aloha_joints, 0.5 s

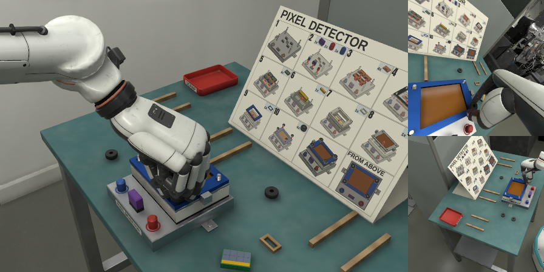R joints 4 -21 128 -55 67 55, 457 -125 93, -1 0 -100, 49 -87 0, 10, tips 23 44 177, 22 86 178, 10 64 89, -14 60 80, -31 59 73. Torso joints 355. Base. Camera 68 -517 611, 61 52 -59, 64 -77 -2
[0.063, -0.360, 2.234, -0.965, 1.166, 0.955, 0.07, 0.023, 0.044, 0.177, 0.022, 0.086, 0.178, 0.010, 0.064, 0.089, -0.014, 0.060, 0.080, -0.031, 0.059, 0.073, 0.355, 0.000, 0.000, 0.000]

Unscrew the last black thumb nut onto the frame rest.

[0.280, -0.471, 2.316, -0.440, 0.789, 0.160, 0.00, 0.022, 0.053, 0.175, 0.023, 0.076, 0.176, 0.010, 0.064, 0.090, -0.014, 0.060, 0.080, -0.031, 0.059, 0.072, 0.355, 0.000, 0.000, -0.001]
